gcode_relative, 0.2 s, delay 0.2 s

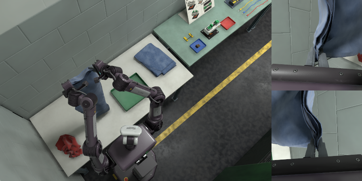R 516 -77 989, 77 31 -55, 58 1 81, 7. L 517 89 981, 75 -9 -65, -66 0 -75, 7. Base. Camera -119 116 2206, 27 -24 -93, -63 -77 1

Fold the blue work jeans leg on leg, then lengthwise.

T1 G91 G1 X-10.0 Y-0.1 Z3.4 A0.0 B-0.3 C0.0 S5.2
T2 G91 G1 X-10.1 Y-0.2 Z3.5 A0.0 B-0.3 C0.0 S5.1
